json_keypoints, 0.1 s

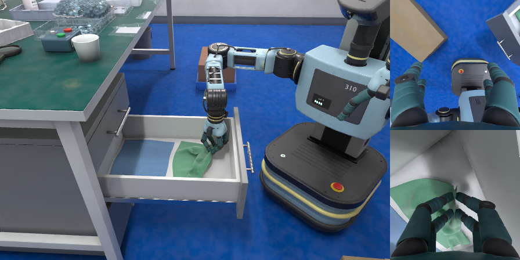R 422 -272 364, -1 0 -100, -28 96 0, 0, tips 18 -8 131, 19 8 130, -19 7 132, -19 -9 131. L 386 182 700, 0 0 -100, 0 -100 0, 112, tips 19 66 131, 19 -66 131, -19 -66 131, -19 66 131. Camera 1017 280 1059, -53 -59 -60, -74 67 0
{"right": {"points": [423.0, -272.1, 483.7, 424.9, -281.6, 363.7, 419.4, -262.3, 363.8], "thumb": [18.5, -8.4, 130.6], "index": [18.6, 7.9, 130.3], "middle": [-18.6, 6.7, 131.5], "ring": [-18.6, -9.2, 131.2]}, "left": {"points": [386.6, 182.0, 819.7, 386.4, 116.3, 699.6, 386.3, 248.0, 699.7], "thumb": [18.6, 66.1, 131.0], "index": [18.6, -66.1, 131.1], "middle": [-18.6, -66.1, 131.0], "ring": [-18.6, 66.1, 131.0]}}

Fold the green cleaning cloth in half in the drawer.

{"right": {"points": [432.5, -295.9, 501.5, 432.3, -307.1, 381.6, 424.6, -288.7, 381.5], "thumb": [18.5, 0.4, 126.9], "index": [18.6, -3.9, 125.2], "middle": [-18.6, -8.5, 124.1], "ring": [-18.6, 5.2, 124.6]}, "left": {"points": [386.7, 181.9, 819.4, 386.6, 116.2, 699.4, 386.5, 247.9, 699.5]}}
